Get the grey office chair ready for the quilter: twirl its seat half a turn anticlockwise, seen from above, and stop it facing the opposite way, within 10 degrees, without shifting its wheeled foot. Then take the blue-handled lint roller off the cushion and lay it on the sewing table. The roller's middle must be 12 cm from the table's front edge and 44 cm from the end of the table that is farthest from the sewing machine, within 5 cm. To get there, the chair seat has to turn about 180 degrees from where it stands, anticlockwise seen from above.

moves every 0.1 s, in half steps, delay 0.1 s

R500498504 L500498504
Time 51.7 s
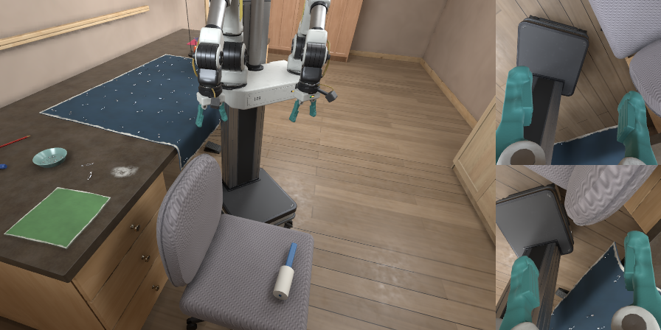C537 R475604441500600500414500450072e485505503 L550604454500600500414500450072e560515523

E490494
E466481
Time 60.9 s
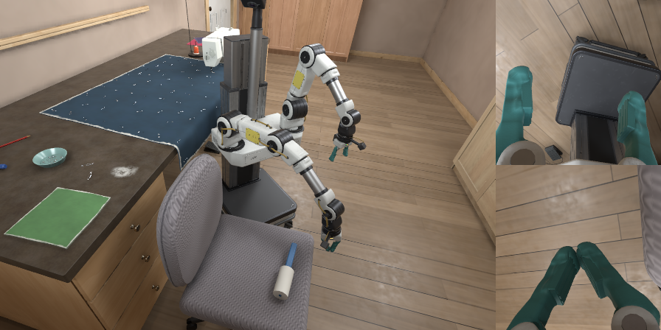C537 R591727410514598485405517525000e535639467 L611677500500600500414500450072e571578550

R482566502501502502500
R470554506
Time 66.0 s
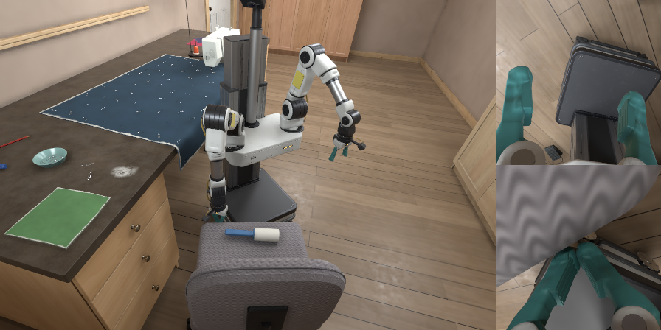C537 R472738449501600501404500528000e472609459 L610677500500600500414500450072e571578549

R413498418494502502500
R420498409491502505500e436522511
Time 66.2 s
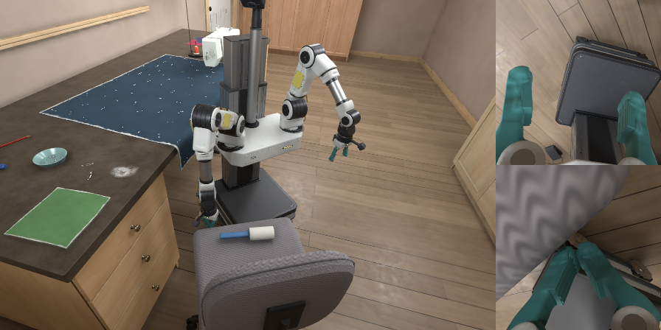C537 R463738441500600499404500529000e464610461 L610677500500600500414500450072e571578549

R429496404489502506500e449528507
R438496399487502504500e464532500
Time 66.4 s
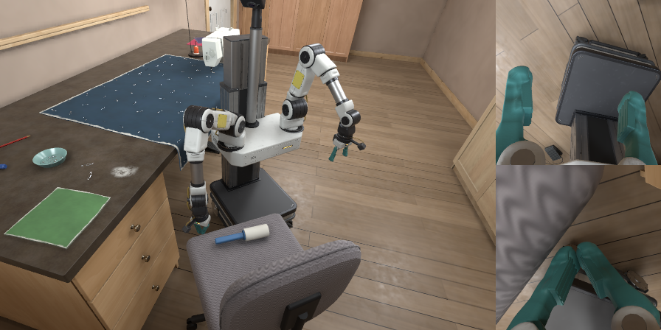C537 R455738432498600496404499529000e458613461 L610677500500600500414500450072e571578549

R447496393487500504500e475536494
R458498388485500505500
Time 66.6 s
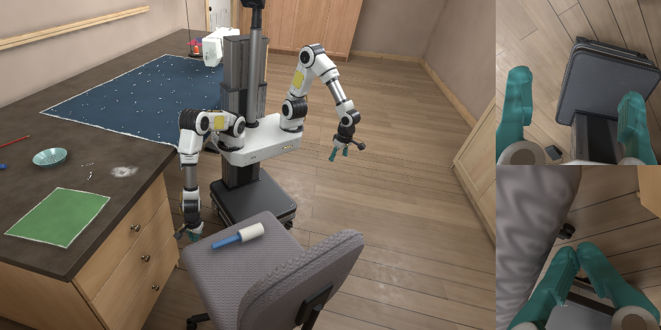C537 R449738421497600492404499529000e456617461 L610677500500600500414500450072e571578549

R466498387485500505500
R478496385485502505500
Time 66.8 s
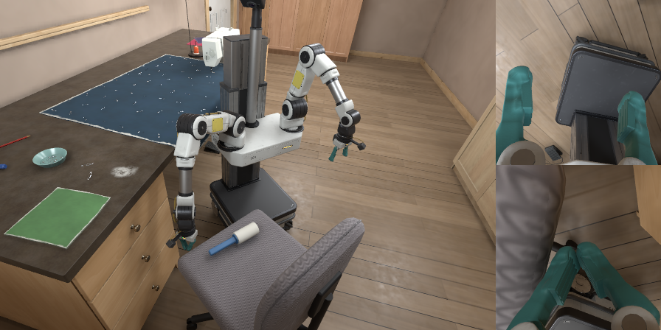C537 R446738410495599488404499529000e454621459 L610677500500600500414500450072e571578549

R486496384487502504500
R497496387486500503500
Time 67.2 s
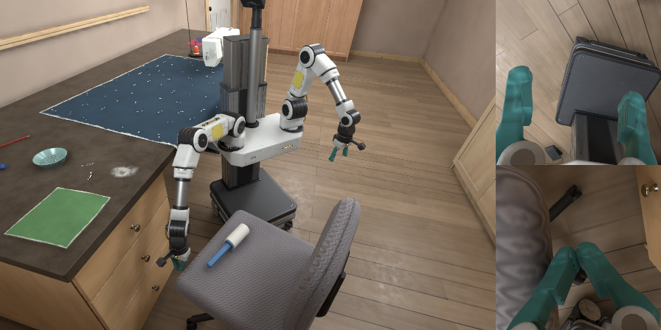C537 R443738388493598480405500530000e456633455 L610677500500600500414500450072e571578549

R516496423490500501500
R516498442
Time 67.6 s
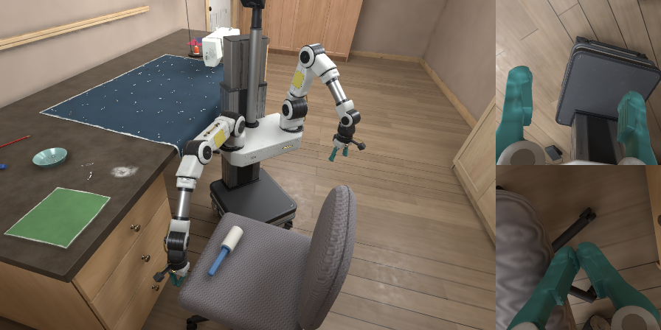C537 R445738376493597476405500530000e460643452 L610677500500600500414500450072e571578549

R512498479
R509498489498500501500
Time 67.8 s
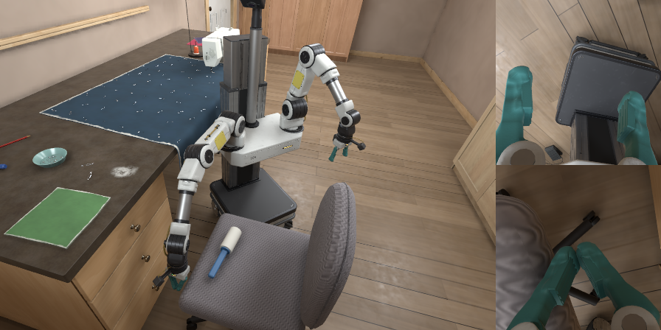C537 R446738373493597476405501530000e461646451 L610677500500600500414500450072e571578549

R506498498498500501500
R504498501
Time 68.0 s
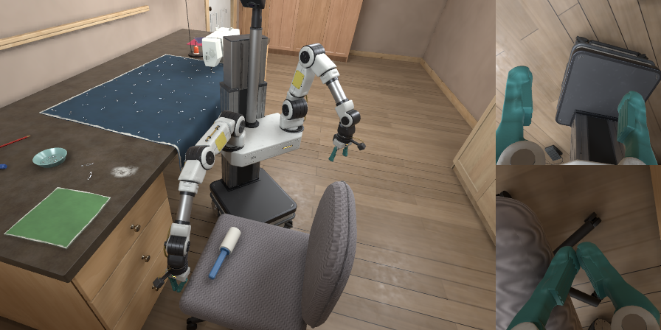C537 R446738372493597475405501530000e461647451 L610677500500600500414500450072e571578549

hold
hold
R503486501
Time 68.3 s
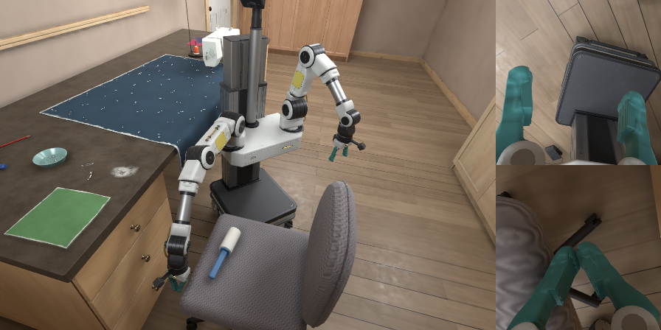C537 R446738372493597475405501530000e461646451 L610677500500600500414500450072e571578549

R499472503500500500514
R496444506498500501508
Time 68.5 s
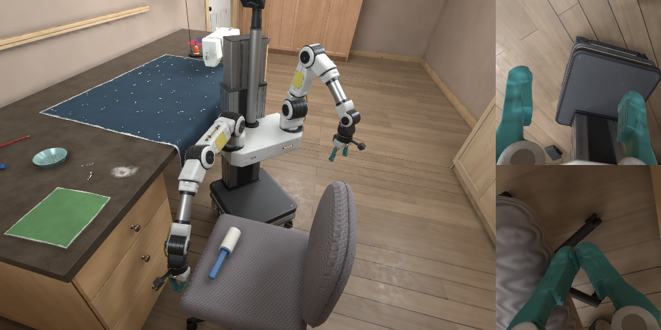C537 R446736372493597475405501530000e461644451 L610677500500600500414500450072e571578549

R496422508498500501525
R501400510
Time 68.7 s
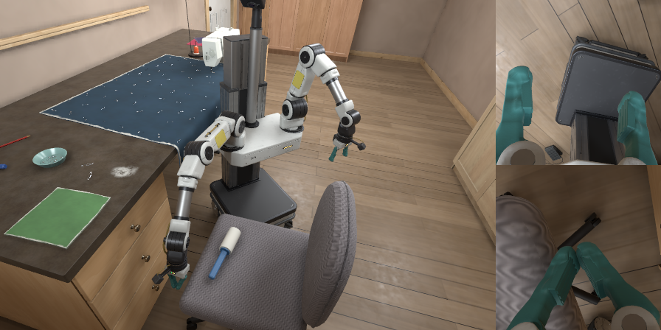C537 R445729373493596474405501530004e460637452 L610677500500600500414500450072e571578549

R513392513500500500540e495412523
R529396522500502500539e503408527
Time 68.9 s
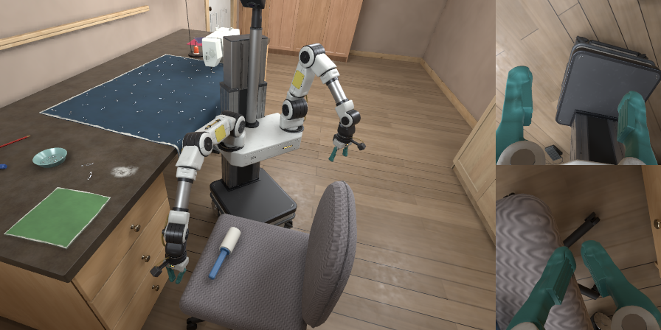C537 R446719374492596474405501530022e460628454 L610677500500600500414500450072e571578549

R544408531498502501533
R562430546498502501500
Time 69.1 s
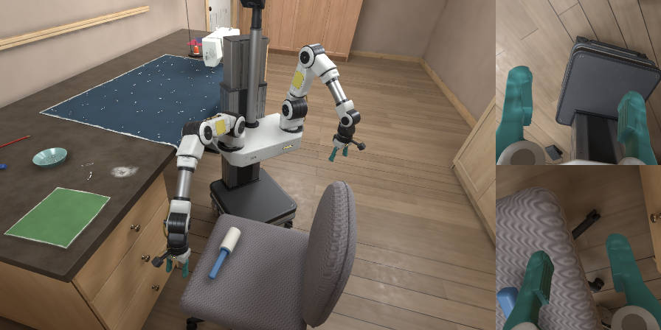C537 R450710377492596473405501531055e461618457 L610677500500600500414500450072e571578549

R577452558498502501504
R584470568498504501500
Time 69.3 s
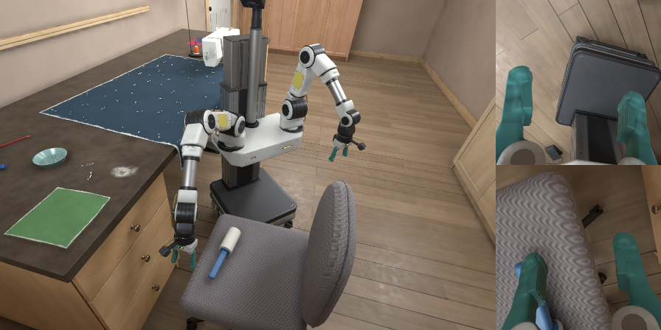C537 R457705382491596472405500532059e465610461 L610677500500600500414500450072e571578549

R588480572496504501500
R586490574
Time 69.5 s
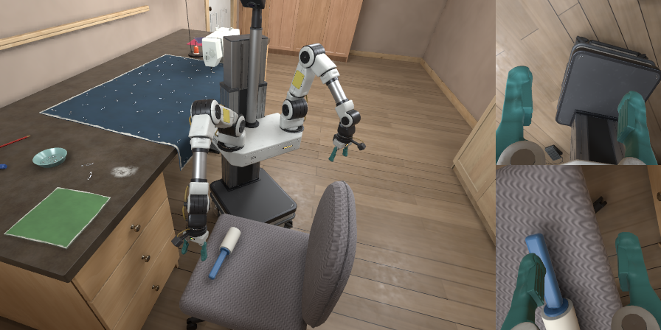C537 R466702388490595471406501533059e470603464 L610677500500600500414500450072e571578549

R586496574496502501500
R580500568
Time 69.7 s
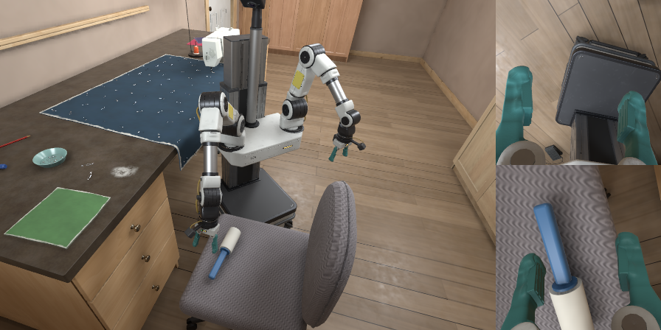C537 R474702395489595469406501534059e477597467 L610677500500600500414500450072e571578549

R572500562499502503503
R554502547499502503500
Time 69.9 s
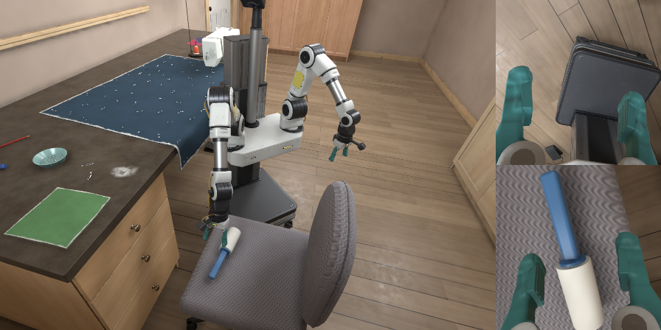C537 R481702401489594468406500534059e483594469 L610677500500600500414500450072e571578549

R536500530
R518500515
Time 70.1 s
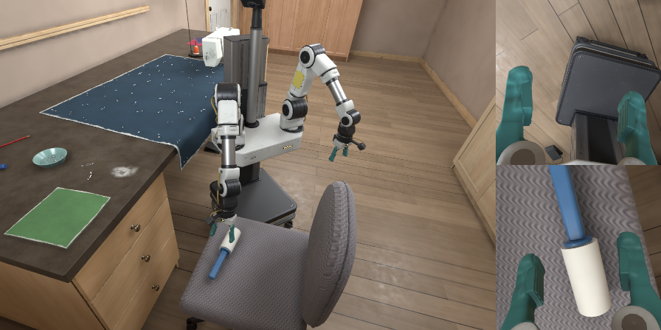C537 R485702405488594468406500535062e487593471 L610677500500600500414500450072e571578549

hold
hold
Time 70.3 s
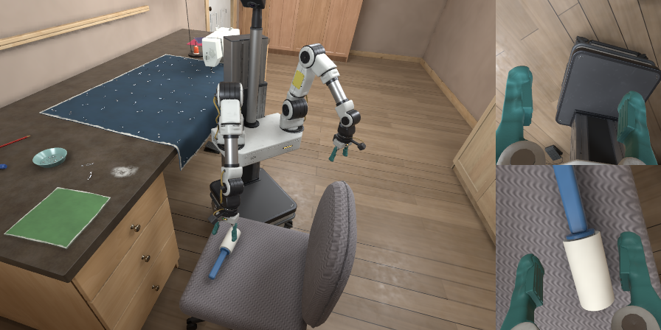C537 R486703405488594468406500535062e488593471 L610677500500600500414500450072e571578549

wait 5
R501498502
hold
hold
R499508496
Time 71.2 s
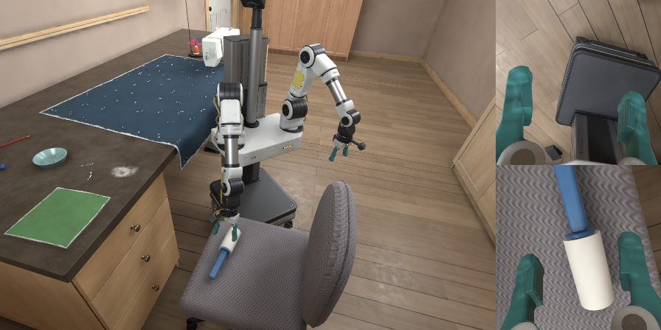C537 R486703405488594468406500535062e488593471 L610677500500600500414500450072e571578549

R496520489
R494542475e494534464
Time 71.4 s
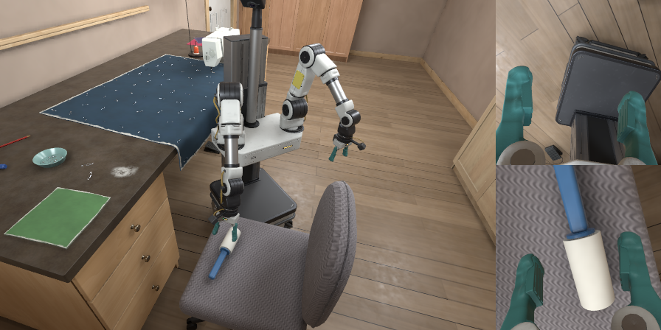C537 R486704405488594468406500535062e488594469 L610677500500600500414500450072e571578549

R490558465
R488570464
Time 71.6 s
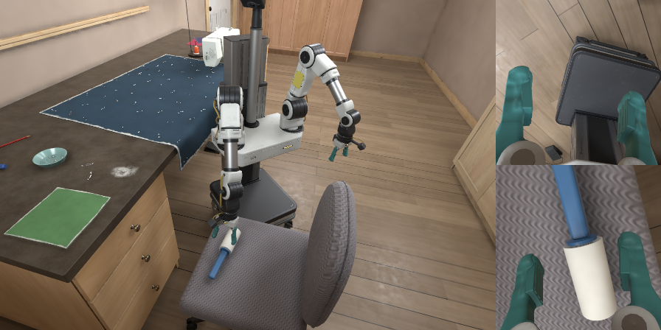C537 R485708402488594468406500535062e487599465 L610677500500600500414500450072e571578549

R487570467
R488560472
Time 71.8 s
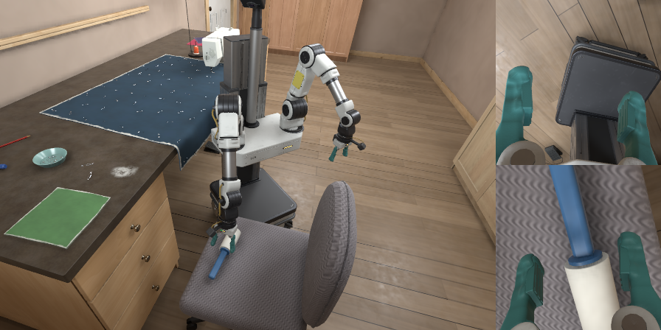C537 R484716398488594469406499535062e487605460 L610677500500600500414500450072e571578549

R491550480
R494534487
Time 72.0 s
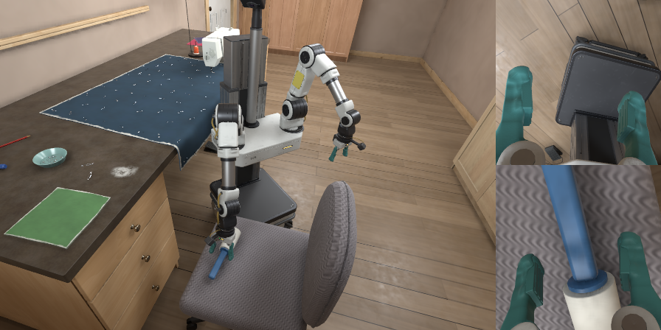C537 R483722395488594469406500535062e487610456 L610677500500600500414500450072e571578549

R497520492
hold
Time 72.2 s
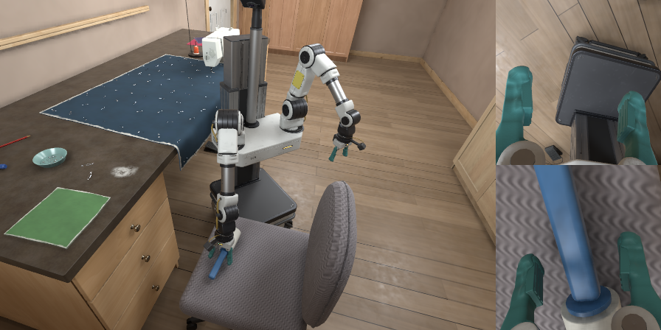C537 R483725394488594469406500535062e487612455 L610677500500600500414500450072e571578549

hold
hold
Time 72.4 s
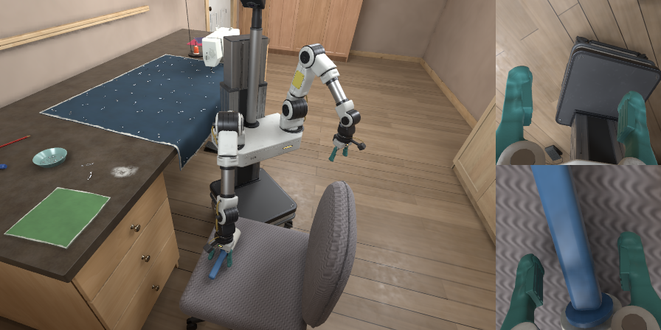C537 R483726394488594468406500535062e487612455 L610677500500600500414500450072e571578549

R501498502500498500460
R501498502500498500460
R500498500500500500460
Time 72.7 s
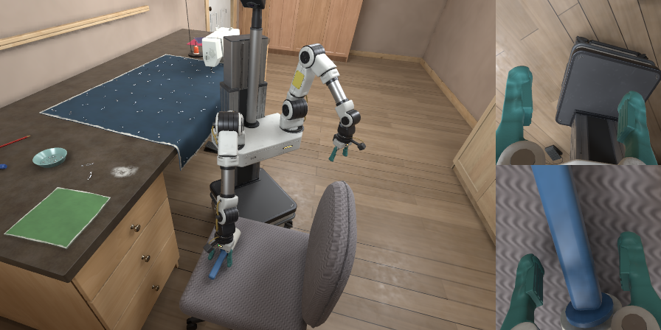C537 R483726394488594468406500534062e487612455 L610677500500600500414500450072e571578549

hold
R501498502500500500460
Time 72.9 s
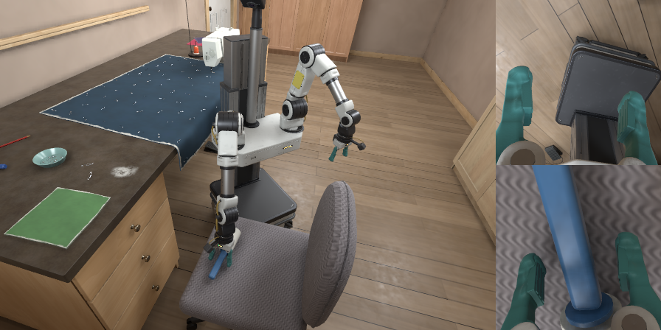C537 R483726394488594468406500534038e487612455 L610677500500600500414500450072e571578549

R499498503500500500475
hold
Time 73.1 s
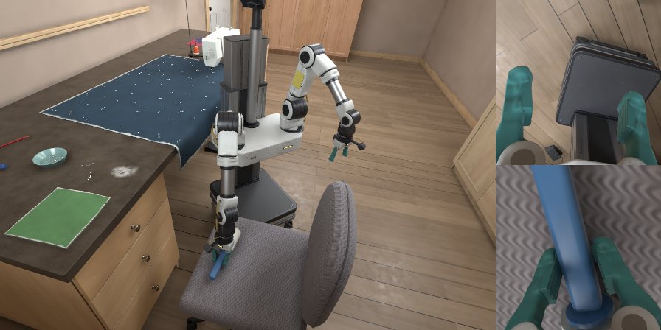C537 R483726394488594468406500534024e487612455 L610677500500600500414500450072e571578549

hold
R501496502
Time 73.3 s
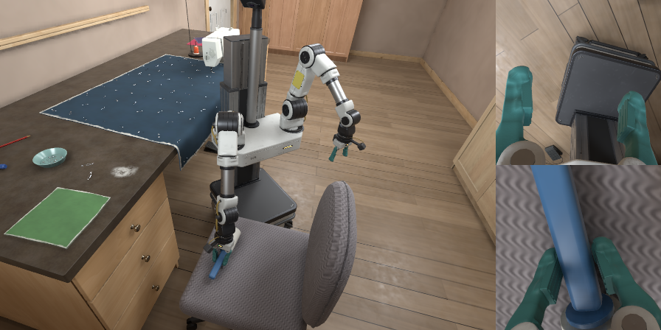C537 R482726394488594469406500534023e487612455 L610677500500600500414500450072e571578549

R501488502
R500476500
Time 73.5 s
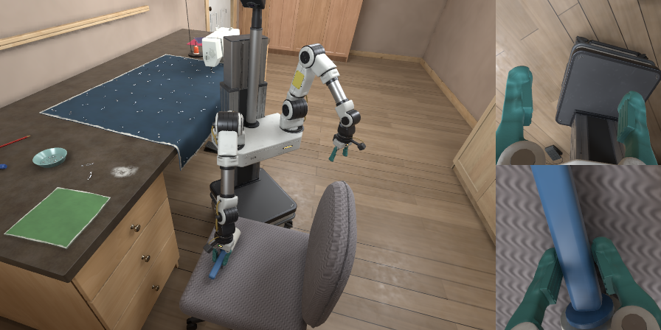C537 R482725394488594468406500534023e487612455 L610677500500600500414500450072e571578549

R500458500
R501446502
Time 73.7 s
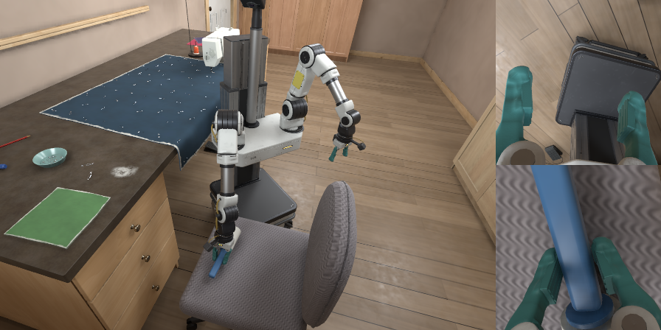C537 R482722394488594468406500534023e486610457 L610677500500600500414500450072e571578549

R501450502
R501464502
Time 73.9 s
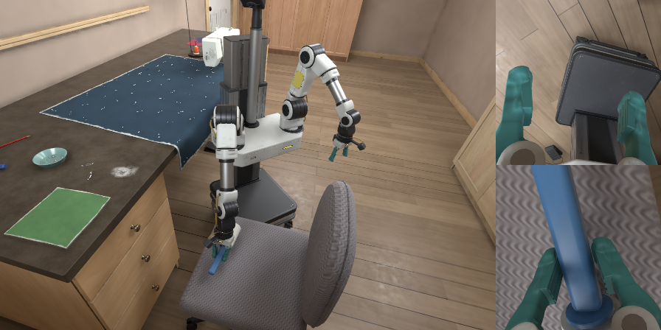C537 R483717394488594468406500534023e485606459 L610677500500600500414500450072e571578549

hold
R501492502
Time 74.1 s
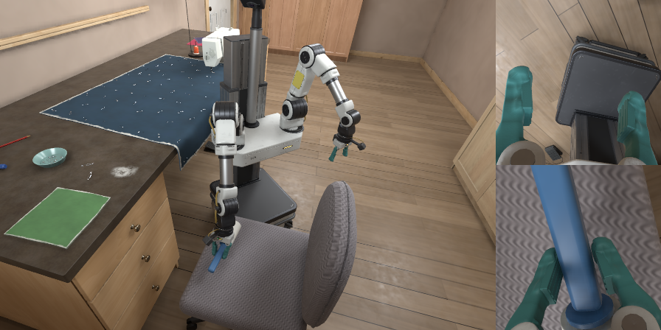C537 R483715394488594468406500534023e485605460 L610677500500600500414500450072e571578549

hold
hold
R495486504
